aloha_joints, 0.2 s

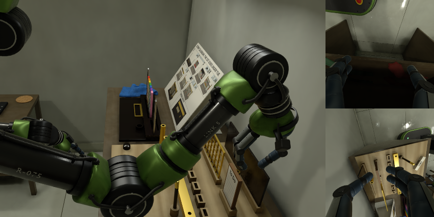R joints -7 51 91 -4 -108 -167, 684 -142 1036, -9 10 -99, -99 11 10, 29, tips 0 -24 145, 12 22 147, -12 22 147. L joints 5 -55 135 -46 -58 -66, 232 295 682, 48 0 -88, 0 100 0, 126, tips 0 72 146, 12 -71 147, -12 -71 147. Torso joints 478. Base. Camera 384 -592 1423, 16 86 -48, 99 -14 7
[0.085, -0.964, 2.361, -0.798, -1.014, -1.160, 1.00, 0.000, 0.072, 0.146, 0.012, -0.071, 0.147, -0.012, -0.071, 0.147, -0.116, 0.899, 1.589, -0.065, -1.881, -2.914, 0.23, 0.000, -0.024, 0.145, 0.012, 0.022, 0.147, -0.012, 0.022, 0.147, 0.478, 0.000, 0.000, 0.000]

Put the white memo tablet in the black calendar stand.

[0.088, -0.964, 2.361, -0.797, -1.012, -1.163, 0.99, 0.000, 0.072, 0.145, 0.012, -0.070, 0.147, -0.012, -0.071, 0.147, -0.152, 0.876, 1.568, -0.086, -1.840, -2.887, 0.23, 0.000, -0.024, 0.145, 0.012, 0.023, 0.146, -0.012, 0.022, 0.146, 0.478, 0.000, 0.000, 0.000]
